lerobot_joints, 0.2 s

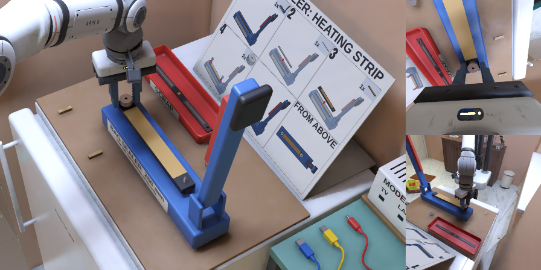R joints -19 32 87 0 61 -51, 614 193 102, 0 0 -100, -94 34 0, 33. Torso joints 430. Base. Camera 73 -575 1077, 46 46 -76, 75 -66 6
{"j1.pos": -19.1, "j2.pos": 32.0, "j3.pos": 86.7, "j4.pos": 0.2, "j5.pos": 61.2, "j6.pos": -51.3, "grip.pos": 30, "t1.pos": 430.1, "forward.pos": 0.0, "left.pos": 0.0, "turn_left.pos": 0.0}

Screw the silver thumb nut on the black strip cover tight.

{"j1.pos": -19.1, "j2.pos": 32.0, "j3.pos": 86.6, "j4.pos": 0.2, "j5.pos": 61.4, "j6.pos": -78.7, "grip.pos": 30, "t1.pos": 430.1, "forward.pos": 0.1, "left.pos": 0.0, "turn_left.pos": 0.0}
